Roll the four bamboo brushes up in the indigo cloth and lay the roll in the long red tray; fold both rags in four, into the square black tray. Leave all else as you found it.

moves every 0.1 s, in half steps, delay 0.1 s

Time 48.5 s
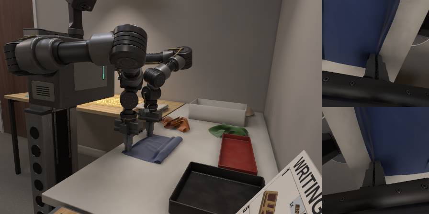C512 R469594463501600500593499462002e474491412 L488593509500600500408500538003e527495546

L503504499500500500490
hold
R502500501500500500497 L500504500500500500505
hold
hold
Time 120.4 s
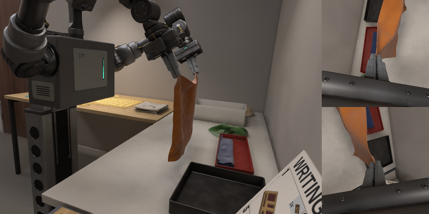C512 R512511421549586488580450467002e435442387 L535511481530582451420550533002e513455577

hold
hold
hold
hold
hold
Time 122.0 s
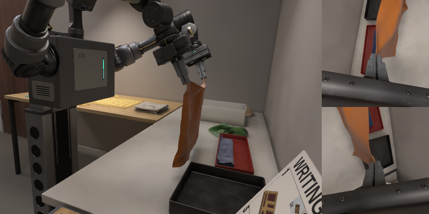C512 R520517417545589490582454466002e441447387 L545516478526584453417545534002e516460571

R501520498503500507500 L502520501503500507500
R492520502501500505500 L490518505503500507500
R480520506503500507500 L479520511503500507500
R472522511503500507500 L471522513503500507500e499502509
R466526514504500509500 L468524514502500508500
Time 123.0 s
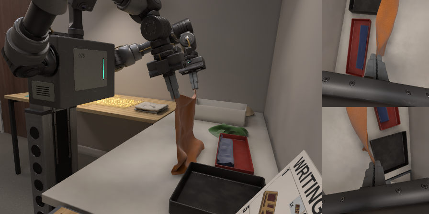C512 R510530421532595495588468464002e443452384 L534529483514590458412531536002e518465574

R456536518504500509500 L457536516504500509500
R456536518504500509500 L456538518504502509500
R456536518504500509500 L455538517504502509500
R455538517504500509500 L454540519504500509500
R454538519504500509500 L454542519505500508500e504512505
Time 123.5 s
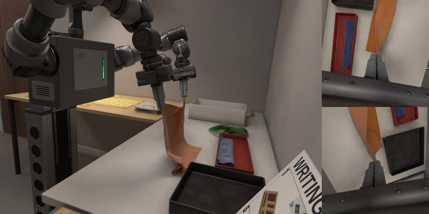C512 R498540426525597498590476463002e444456381 L523539487507592461410523537002e520469576

R454538519505500508500 L454542519505500508500
R454540522505500508500 L453540520504500509500
R454542522504500509500e512516500 L453542523504500509500
R453544523504500509500e514516504 L453542523502500508500
R453544523504500509500 L453542523502500508500
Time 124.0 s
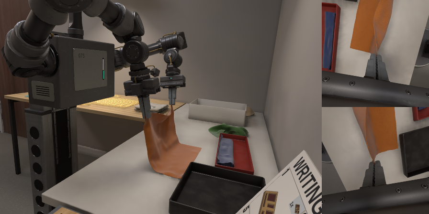C512 R486550431518598502591484462002e446461380 L510550492501593464408515537002e521474578

R453542520504500509500 L453540520502500508500
R455538517503500507500 L454540519505500508500
R457534516503500507500 L456534518505500508500
R456534518503500507500 L459532517503502507500
R456532518503500507500 L459532517503502507500
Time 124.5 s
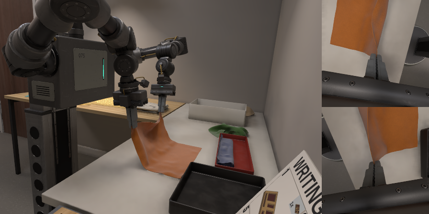C512 R474561436511599504592491462002e450467381 L498560498494594466408508538002e523480577

R455532517503500507500 L458532519503500507500e506516494
R458530515503500507500 L459530517501500505500e504514493
R461528514501500505500 L463526515501500505500
R472520511502500504500 L470518510e502502489
R481512508 L481512508501500503500e499490490
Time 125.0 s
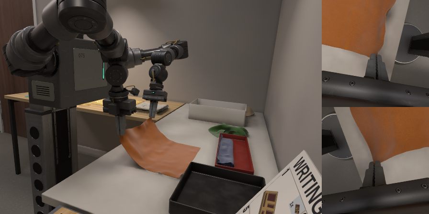C512 R463569440506600506592496462002e454472382 L488568502489594468408503538002e524484575

R488508504501500503500 L480510502501502503500e495464478
R488508504 L472512497501506505500e483414447
R488508504 L485510502501502503500e462366423
R485508502502500501500 L501504510500496500500e454376430
R484510504 L504502509500496500500e461418444
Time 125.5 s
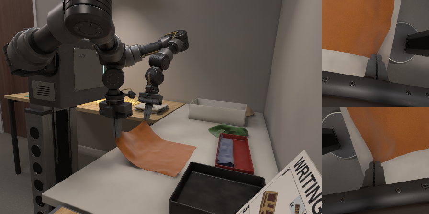C512 R460571442505600507592498462002e456474383 L484571503487594469408501539002e518461562

R487508506501500503500 Le478460463
hold
R499502502
hold
hold
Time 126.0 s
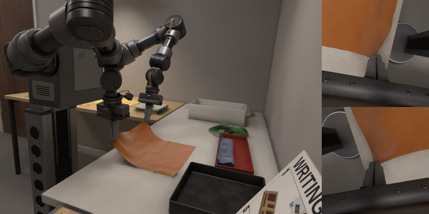C512 R458573443504600507592500462002e457475383 L484572504487594469408500538002e515456557

hold
hold
R509498496 L509502496502500501500
R520498491501500503500 L519502492e505510510
R528498484 L526500488502500501500e511518521
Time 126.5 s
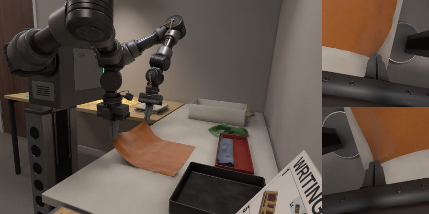C512 R459573442503600507592500462002e456476382 L485572503487594469408500538002e516457558

R535500481501500503500 L532500486503500502500e513524524
R537500481501500503500 L534502486e513526522
R538500479501500503500 L536502487502500504500e510528518
R538498479501500503500 L535502484e513528517
R537500481501500503500 L536500482503500502500e513528513
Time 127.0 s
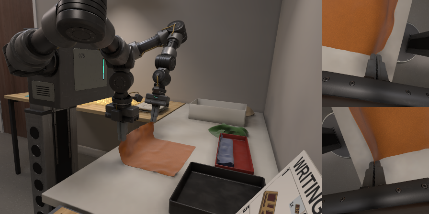C512 R468573437500600508592503462002e453477378 L494572500485595471408497538002e519464563

R538502483501500503500 L538502483503500502500e513532510
R539504482500500504500 L540506484503500502500e512532507
R545506480501500505500 L544508482502500504500e512532500
R547510480501500505500 L547508480504500505500e514536497
R547512480 L547510480505498503500e514536492
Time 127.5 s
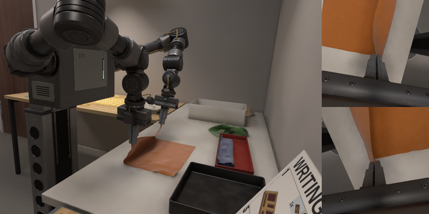C512 R479573432496600509592507462002e453479378 L504573495482595474408493538002e522472565

R545514480501500503500 L546512481503498502500e509526485
R544514482501500505500 L544512482503500502500e509526485
R544514482 L543512484503500502500e509532485
R541514483501500503500 L542514485504500505500
R538514483500500504500 L540514484504500505500
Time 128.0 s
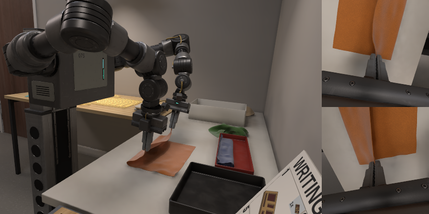C512 R491577427492599510592511462002e457482381 L516576490479595478408489537002e525480560

R540514484501500505500 L536516482503500502500
R540514484e519508523 L536518482503500502500
R537518485501500503500 L537518485503500502500
R534518486500500504500 L537518485503500502500
R532520486 L533520485503500502500
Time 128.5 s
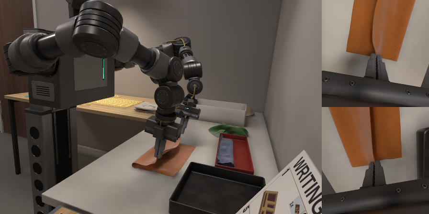C512 R501582423488599511591515462002e462485387 L526581486476595481409484537002e526484552

R531520488501500503500 L532520486503500502500
R526522492501500503500 L528520489503500502500
R523522493501500503500 L527520490
R523522493501500503500 L526520492501500503500e502530478
R521522492 L521520492501500503500e500530477
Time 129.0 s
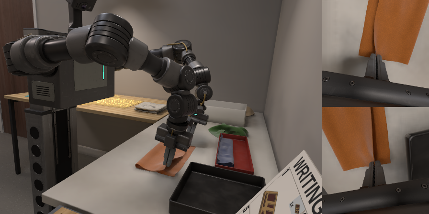C512 R508587420485598512591519463002e467491393 L534586483474595483409481537002e526490544

R519516492 L519518492502500501500e499522478
R513510494500500500500 L512514496
R505506496 L507506497
hold
hold
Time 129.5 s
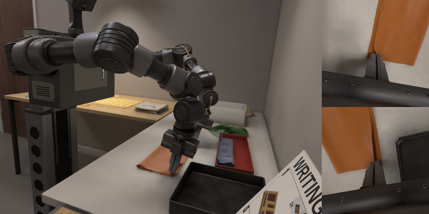C512 R512591419484598512591519463002e468493396 L538590481473595484409480537002e526493541

R500498500501500503500
hold
hold
R499500502
hold
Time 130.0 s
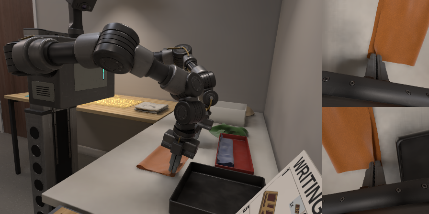C512 R512591419483598512591520463002e469493396 L538590481473595484409480537002e526493541

R500502500 L503502499
R503504499 L504504498502500501500
R504506498 L504506498
R504504498500500500515 L505504496500500500514
R505502499500500500508 L507502497500500500508
R508500498500500500518 L509500496500500500518
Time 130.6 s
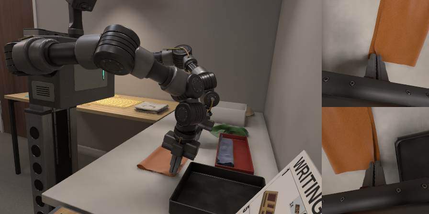C512 R513592418483598512590521463002e469495397 L539591481472595484409480537005e526494539

R510498495 L511500497
R510498495 L509498496
R509498496 L509496496
R507496497 L507494497
R508488495 L508488498
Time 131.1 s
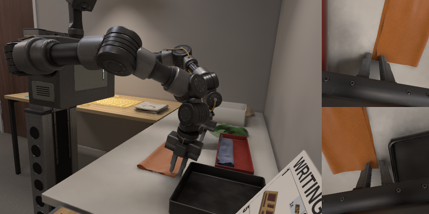C512 R515591417483598512590521463020e470495400 L541591480472595485409479537020e525494537

R509480496 L509482496
R509478496 L512478496
R508480495 L510480495
R505488496 L507488497
hold
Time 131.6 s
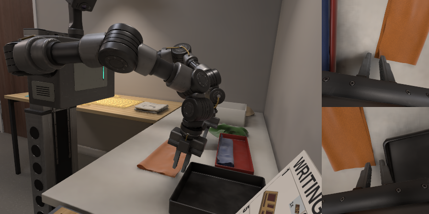C512 R517587416483598512590521463020e471492401 L544586479472595484409480537020e524492535

hold
hold
R496492502498508499504 L503488511501500498500
R493482503497514498500 L504478521502500497500
R492476502497518498500 L506470529501502494500
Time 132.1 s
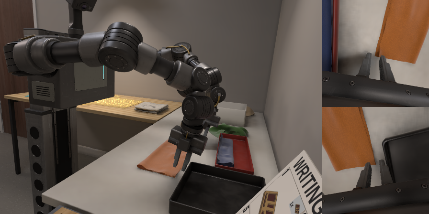C512 R517585416484598512589520458024e470491400 L545584481473595485409480537020e525490537

R490474501496522500500 L505466534503502495500e504480533
R489480503497526501500 L508464540503502495500e503478537
R488486504497526501500 L509468543503500495500e500470535
R486494503496528500500 L511472544504500493500e497466536
R486498503496530500504 L512476547505502491500e498474534
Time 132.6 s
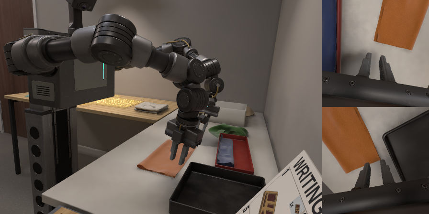C512 R514581417487599512577517438024e467489393 L547576491479597488408485537020e525483547

R487502506496532500500 L509484550505502491500
R487504506496532500500 L509492550505500491500
R484504507496534500500 L510494553504500493500
R484502507496536500500e490504482 L510494553504502493500
R485504505496536500500e490502482 L510494553505502491500e500500542
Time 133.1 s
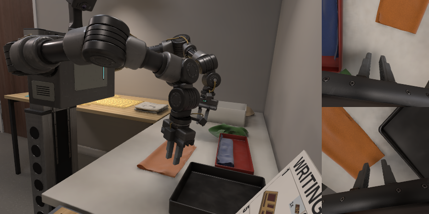C512 R510581418491599511554514417028e463490388 L550573505486599492408490538020e525478557

R485504505497536501500 L511496551505500491500e501508545
R484508507497536501500 L511498551505500491500e499504541
R484510507498536499505 L511496548505500491500
R484510504498536499500 L510494546505500491500
R484508504498536499500 L510494546504500493500
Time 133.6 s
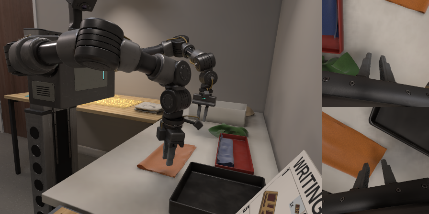C512 R506583420495599510524511404033e460494382 L553572518494600496407496538020e524478568

R485508505498534499500 L510496541504500493500
R484508507498534499500 L510498538504500493500
R485508505498532499500 L508498533503502495500
R486506503498532499500 L506498529503502495500
R486508503498530499500 L504500524
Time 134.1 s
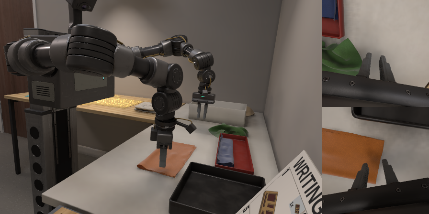C512 R502585421499600509493509401033e458497378 L555571527499600499408500538020e523477575

R486508503500528500504e494506491 L505500519504498498500
R488506504501526498500 L503500511e500504507
R489506503501524498500
R489506503500522500500
R492504502500518500500
